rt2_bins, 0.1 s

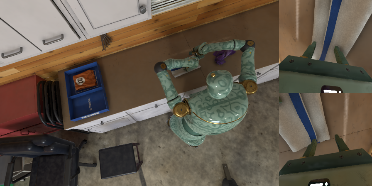R 541 -106 45, 32 4 -95, 94 9 32, 60. L 485 16 33, 41 5 -91, -91 -9 -42, 60. Base. Camera -65 461 1246, 33 1 -94, -28 -95 -11

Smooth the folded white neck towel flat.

0 125 131 129 128 128 128 115 128 131 129 128 133 128 115 128 128 128
